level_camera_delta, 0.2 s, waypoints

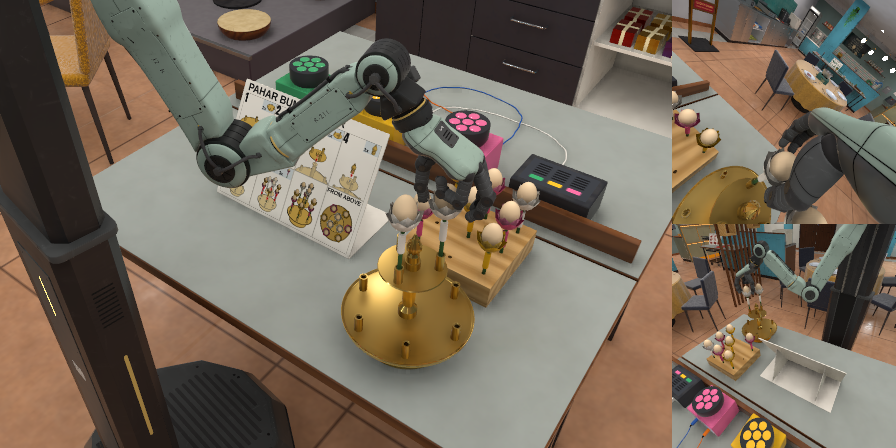R 190 700 860, 0 100 1, 89 0 -45, 68, tips 19 13 149, 31 100 150, 8 100 150, -13 48 79. Base. Camera 1060, 0 66 75, 100 0 0

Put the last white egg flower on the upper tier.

R499486501500500500501t500500500i499501500m500501500r500500499 B500500500
